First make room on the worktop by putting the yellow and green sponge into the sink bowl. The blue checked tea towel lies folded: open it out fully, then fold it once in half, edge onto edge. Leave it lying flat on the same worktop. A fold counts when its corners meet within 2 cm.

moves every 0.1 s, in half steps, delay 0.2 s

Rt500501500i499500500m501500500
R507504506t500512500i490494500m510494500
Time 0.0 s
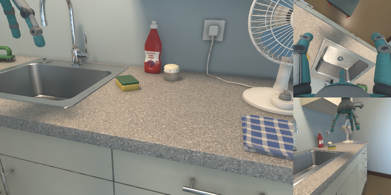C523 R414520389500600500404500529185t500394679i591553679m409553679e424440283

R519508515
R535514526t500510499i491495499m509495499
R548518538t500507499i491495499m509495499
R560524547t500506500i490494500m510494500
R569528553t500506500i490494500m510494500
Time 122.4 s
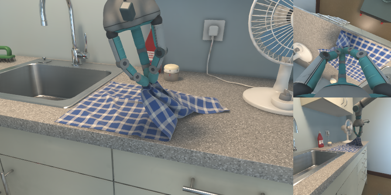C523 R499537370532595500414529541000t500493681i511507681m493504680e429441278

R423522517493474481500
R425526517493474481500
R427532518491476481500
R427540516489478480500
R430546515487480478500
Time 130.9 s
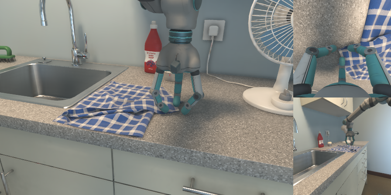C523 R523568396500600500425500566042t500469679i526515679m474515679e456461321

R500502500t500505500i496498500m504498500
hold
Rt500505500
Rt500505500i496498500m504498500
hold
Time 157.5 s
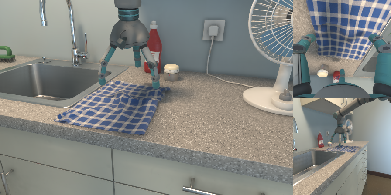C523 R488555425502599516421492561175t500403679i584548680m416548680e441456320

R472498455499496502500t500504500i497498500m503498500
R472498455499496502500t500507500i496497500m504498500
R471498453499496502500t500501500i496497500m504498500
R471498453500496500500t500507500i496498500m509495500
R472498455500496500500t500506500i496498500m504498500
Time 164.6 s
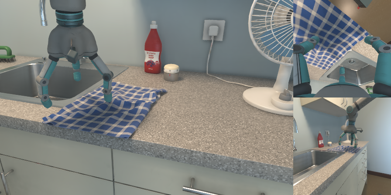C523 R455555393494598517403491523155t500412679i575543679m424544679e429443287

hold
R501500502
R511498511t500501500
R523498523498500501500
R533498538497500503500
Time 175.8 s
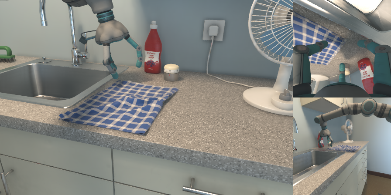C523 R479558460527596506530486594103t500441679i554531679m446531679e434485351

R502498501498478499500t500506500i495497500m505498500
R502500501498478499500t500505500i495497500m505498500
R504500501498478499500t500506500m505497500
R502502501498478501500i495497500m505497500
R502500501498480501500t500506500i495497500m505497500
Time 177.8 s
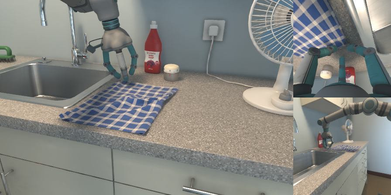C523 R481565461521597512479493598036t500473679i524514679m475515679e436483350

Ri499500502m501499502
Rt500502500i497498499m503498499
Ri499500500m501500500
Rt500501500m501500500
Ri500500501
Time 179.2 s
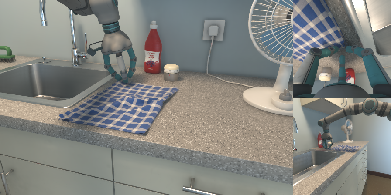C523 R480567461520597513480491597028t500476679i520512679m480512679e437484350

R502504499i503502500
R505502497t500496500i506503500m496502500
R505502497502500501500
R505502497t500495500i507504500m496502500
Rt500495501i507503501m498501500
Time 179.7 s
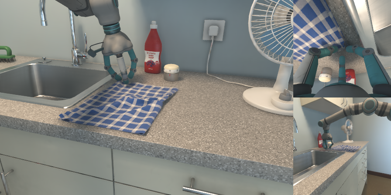C523 R481568461520597514480490597034t500473678i523513678m476514679e437483349

R504500499t500493501i508504501m497502500
R505500497t500493501i507504502
R505502497t500492500i508504501m496502500
R502502499i507504501
R502502499t500496501i506503502
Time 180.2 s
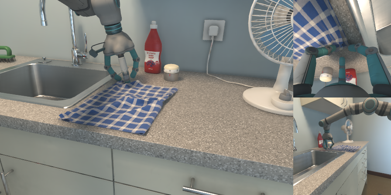C523 R482567461520597514480490597047t500465679i529517678m472516679e437482349

Rt500502500i499500500m504498499
Rt500508498i492495498m510494496
Rt500512496i486492495m515491494
Rt500511496i487492494m513492494
Rt500506499i493496498m506497498
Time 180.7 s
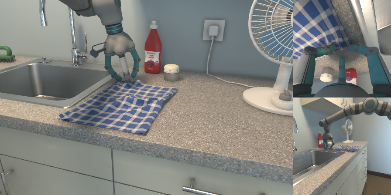C523 R483568460520597514480490597035t500470677i524514676m480512675e438483349

Rt500500501i500500501m499501501
Rt500498502i504502503m496502503
hold
Rt500498501i503502502m497502502
Rm498502502
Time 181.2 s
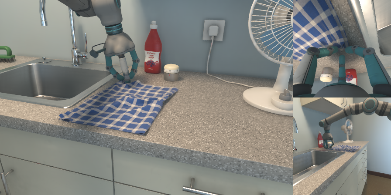C523 R483568460520597514480490597027t500474677i520512675m483510675e438483349

Rt500498501i502502502m497502502
Ri503501501
R500500500i502501501m498501501
R500502500t500499501i502501501
R500504500t500498501i502501501m498501501
R499502502m497502501
R499502504t500491501i508505501m489506501
R499504504t500490501i509505501m489506501
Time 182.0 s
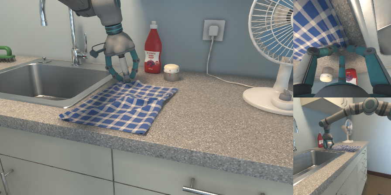C523 R483568461520597514480490597035t500472678i524514678m478513678e438483349

R499504502t500490501i509505501
Rt500493501i508505502m496502500
R500500500t500494501i507504502
R500494500i506504502
R500486500i505503502
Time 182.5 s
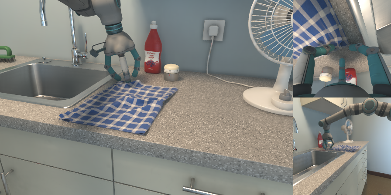C523 R483567461520597514480490597057t500461679i532519678m467519679e438484350

R500478500t500501500i500500499m502499500
R500476500t500506498i491495497m507496498
R500480500t500511496i485491494m512493495
R500486500t500501500i500500501m501500500
Ri505503502m494504502
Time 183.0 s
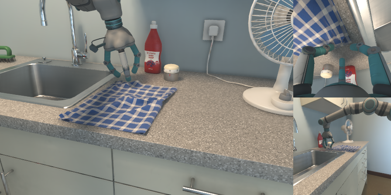C523 R483562461520597514480490597046t500465677i528516677m473515677e438482349

hold
hold
R500500500499500502500t500500501i500500501m500499500
R497500497496500507500t500502499i498499499m503498499
R492502492491500512500t500505498i493496497m507496497
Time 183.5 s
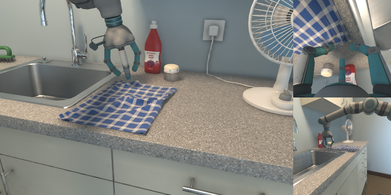C523 R482562461519597514480490597056t500462679i533519679m468519679e438482349

R490502491490500514500t500505500i496497500m504498500
R492500490490500516500t500503501i498499501
R492502490488500515500t500502501i499499502m501500502
R492504492488500513500t500504501i497498501m503498501
R493506494493500513500t500505500i496498500m504498500
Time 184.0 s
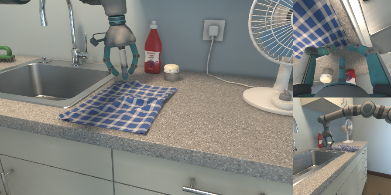C523 R480562459507600505480497598045t500467679i528516679m473516679e441490354

R495506495496500509500t500505500i495497500m504497500
R497510495497500505500t500506500i495497500m504497500
R500512500t500505500i495497500m504497500
R502506501t500503499i496498498m503498498
R500502500t500506497i491495496m509495496
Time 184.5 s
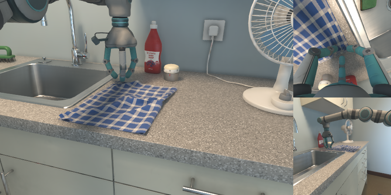C523 R478565458500600500481500598030t500476679i522512679m478512679e442496356

Rt500501500i499500500m501500500
hold
hold
hold
R500506500
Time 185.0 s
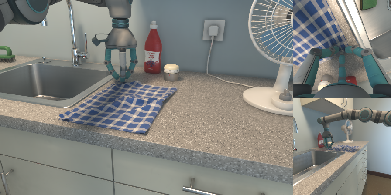C523 R478565458500600500481500598024t500478679i519511678m481511678e442496356

R502512501
R502514501
R500510500
hold
R500500500
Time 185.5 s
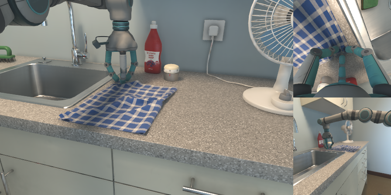C523 R478568458500600500481500598025t500478679i519511679m481511678e443497357

hold
R500500500t500505500i496498500m503498500
hold
Rt500505500i496497500m504498500
Rt500505500i496497500m504498500
Rt500505500i496497500m504498500
Rt500505500i495497500m504498500
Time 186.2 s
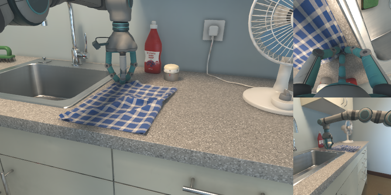C523 R478568458500600500481500598016t500483679i516509679m484509679e443497357

Rt500505500i495497500m504498500
Rt500505500i495497500m504498500
Rt500505500i495497500m504497500
Rt500506499i494496499m504497500
Rt500508498i497498498m505497499
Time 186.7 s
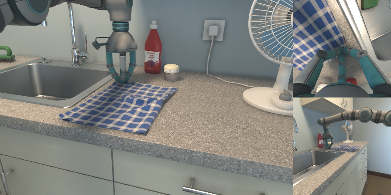C523 R478568458500600500481500598004t500489680i511506680m489506679e443497357

Rt500503498m506497499
Rm507496499
Rt500507496i491494495m506496495
Rt500512494i485491492m511493491
Rt500517491i480488487m516490487
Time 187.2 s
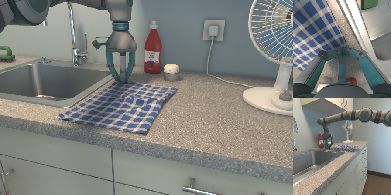C523 R478567458500600500481500598002t500490680i511507681m492505681e443497357

R500498500
R499492502i481487487
R497486503
R497482505
R497484503
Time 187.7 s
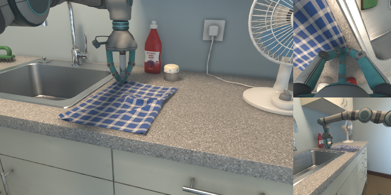C523 R478566458500600500481500598000t500491680i509507681m495504678e442497357

hold
R500498500
hold
hold
hold
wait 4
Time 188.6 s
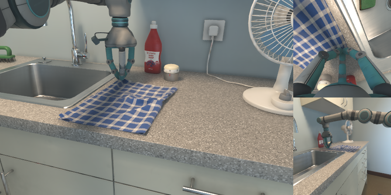C523 R478564458500600500481500598000t500491680i509507681m495504678e442498357

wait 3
R497500505
R493502511
R493504513
R493504513
R494508509
R496510507
hold
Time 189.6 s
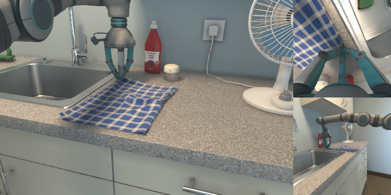C523 R476565461500600500481500598000t500491680i509507681m495504678e442507360

hold
R500498500
hold
hold
hold
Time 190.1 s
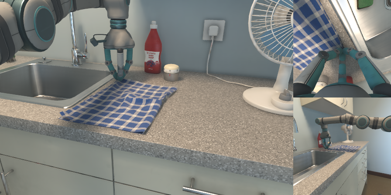C523 R476566462500600500481500598000t500491680i509507681m495504678e442509361

Rt500513492i484489488m511492492
Rt500502496i494495493m501498497
Rt500488499i507502497m489505500
Rt500485500i511505499m485508502
Ri511506501
Rt500495500i507504501
hold
Rm499500500
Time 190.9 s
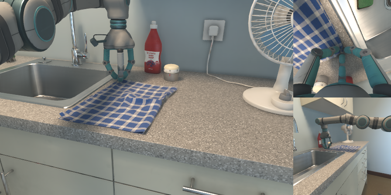C523 R476566462500600500481500598025t500476679i519511679m482511679e442509361

R499496502502500499500t500499500i502501500m498501500
R499488502505500495500
R500480500510500494500t500497500i503502500m497502500e489408470
R500480500512500493500t500497500
R499476502513502489500t500493500i505503500m494503500
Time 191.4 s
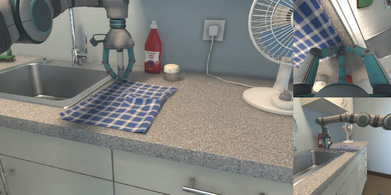C523 R476565462502600503481497598030t500476679i522512679m479512679e441498358

R496476507512508487500
R496478514510512486500t500494500i506503500m494503500
R498484516507512487500t500496500
R498488516506512491500m497502500
hold
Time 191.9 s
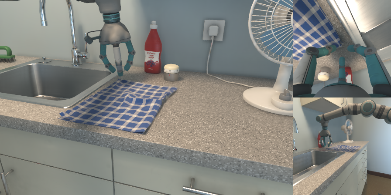C523 R476559465513598513486489598045t500467679i528516679m472516679e436486352

hold
R500500500501500498500
hold
hold
R504506493496502507500t500501500m501499500
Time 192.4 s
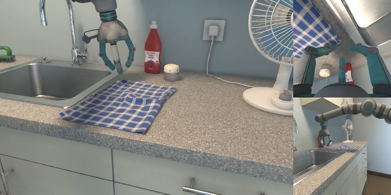C523 R476558466517597514490487599049t500465679i530517679m470517679e436486352

R506514485492506514500t500504499i496498499m505497498
R508518484492506516500t500505500i496498500m504498500
R508516486492506514500t500504500m504498500
R506516491491504512500t500504501i497498501m503498501
R503516497489502510500t500504500i496498500m504498500
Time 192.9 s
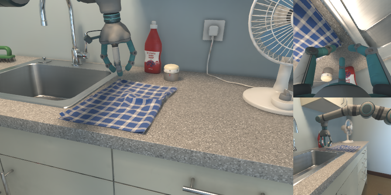C523 R477561463508599509495491599042t500470679i527515678m473515678e439491355

R502514501490502508500t500505500i496498500m504498500
R500512500492502506500t500505500i495497500m504497500
R500512494495502505500t500502499i497498499m503498499e506570516
R500506494t500506497i492495496m508495496e503530505
R499502496t500503499i497498498m504498498
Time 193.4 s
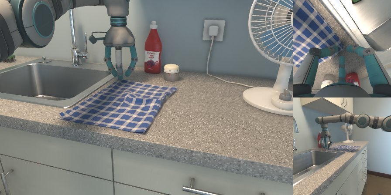C523 R477565463501600501497499600029t500476679i521512679m479512679e442513362

Rt500506498i493496497m507496497
Rt500508497i490494495m510495495
Rt500497501i504502502m496502502
R500500500t500492503i508505504m492505504
R500502500t500488504i513507505m487507505e501490498
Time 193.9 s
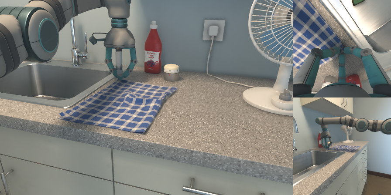C523 R477565462500600500498500600007t500485675i511506674m489506674e442515362

R500504500e499482498
R500502500t500496500e499486498
Re500494500
hold
hold
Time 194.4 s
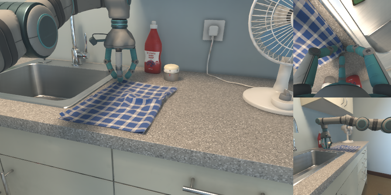C523 R477566462500600500498500600035t500472679i524513679m476514679e442512362

hold
hold
R500502500
R500506500
R499506502e500496500
R499504502e499498502
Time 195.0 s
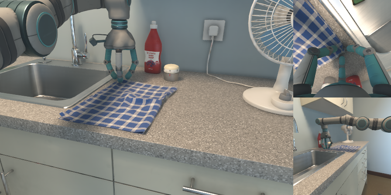C523 R477567462500600500498500600036t500472679i524514679m476514679e442511361

Re500498500
hold
hold
Rt500504501i495498500m505497500
hold
Rt500505500i495497500m505497500
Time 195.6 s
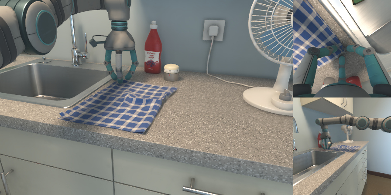C523 R477567462500600500498500600034t500473679i524513679m477513679e442511361

Rt500506500i495497500m505497500
Rt500506500i495497500m505497500
Rt500506500i495497500m505497500
Rt500506499i495497499m506497499
Rt500506499i495497499m506497499
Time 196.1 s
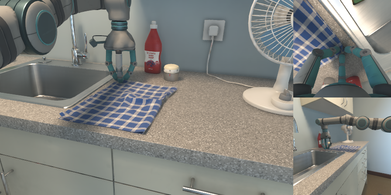C523 R477567462500600500498500600016t500482679i516509679m485509679e442511361

Rt500506500i495497500m505497500
Ri496498500m504498500
Rt500505500i495497500m505497500
Rt500506500i495497500m505497500
Rt500506499i494496499m505497499
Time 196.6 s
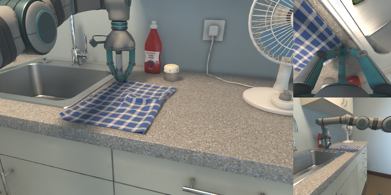C523 R477567462500600500498500600002t500489680i510506680m491505679e442511361

Rt500508499i492495498m506496499
Rt500506497i492495496m506497497
Rt500512494i485491491m513493492
Rt500518490i479487486m519489487
Ri478486485m520488486
Rt500518490
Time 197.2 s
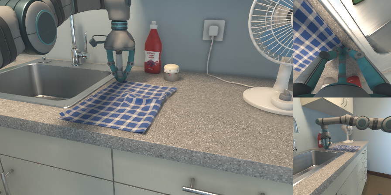C523 R477567462500600500498500600000t500492681i508506682m494505681e442511361

R498496499
R496490499
R492490500
R488494499e495478497
R488500499e493470494
R490500499e495472495
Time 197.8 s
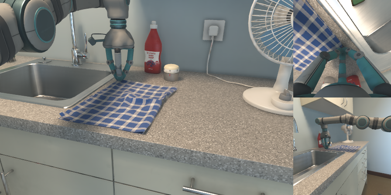C523 R475566462500600500498500600000t500492681i508504682m494505681e441508361

R494502498e497486497
Re498494499
R500500500
hold
Rm519487486
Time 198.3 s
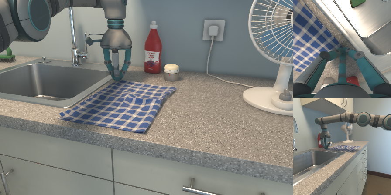C523 R474566462500600500498500600000t500492681i508504682m494505681e441504360

Rt500509493i486493489m512491490
Rt500493499i501501495m497500496
Rt500486499i511507498m487506498
Rt500485500i511508499m487507499
Rt500491499m489506501
hold
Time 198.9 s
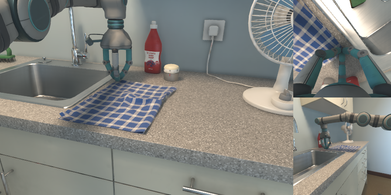C523 R473566462500600500498500600017t500480680i516509678m485509678e441504360

hold
R500498500t500497500i503501500m497502500
R499490502505500497500i503501500
R498482499510500492500t500494500i505503500m495503500
R498474499513500489500i504503500e484404465
R497476503512502487500t500494500i505503500m495503500
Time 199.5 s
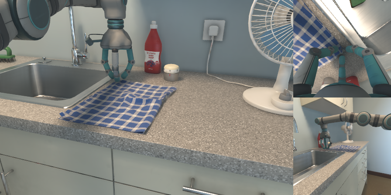C523 R474565462501600503498497600031t500474679i522513679m478513678e439496357

R496476514510504486500t500494500i506503500m494503500
R497480520508504486500t500494500i505503500m495503500
R499486520506504487500t500494500i506504500m494503500
R497486520505504489500
R499492512
